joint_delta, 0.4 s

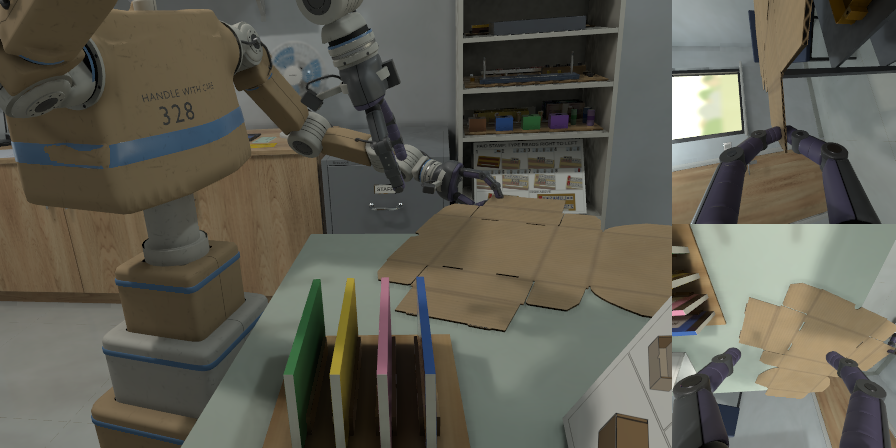R joints 126 16 -114 89 -61 20 65, 497 -130 989, 28 16 -95, -20 97 11, 100, tips 0 -59 146, 0 58 147. L joints 16 37 -20 80 -13 2 37, 588 330 802, 91 -35 -23, -22 8 -97, 0, tips 0 5 145, 0 -8 145. Torso joints 430. Base. Camera 683 -842 1169, -35 88 -33, 94 34 -7

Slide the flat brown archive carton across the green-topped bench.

R409505481471608342460501t500500500i500500500 L344557546658529501515500t500470479i500541469
